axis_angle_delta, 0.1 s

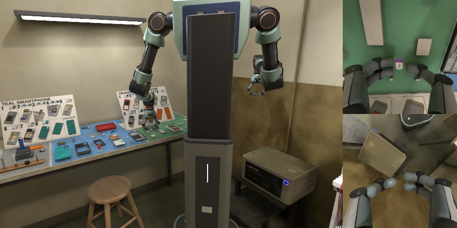R 490 -321 230, 0 0 -100, 20 98 0, 13, tips 0 -15 130, 12 14 130, -12 15 131. L 372 403 5, 0 0 -100, -62 79 0, 21, tips 0 20 130, 12 -18 130, -12 -19 130. Base. Camera -969 5 511, 95 17 -27, 17 -98 -3

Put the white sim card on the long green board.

right position: 0.0 0.0 0.0; gripper: 1.3; thumb: 0.0 0.0 0.0; index: 0.0 0.0 0.0; middle: 0.0 0.0 0.0
left position: 0.0 0.0 0.0; rotation: 0.00 0.02 1.00 4.0; gripper: 2.1; thumb: 0.0 0.0 0.0; index: 0.0 0.0 0.0; middle: 0.0 0.0 0.0
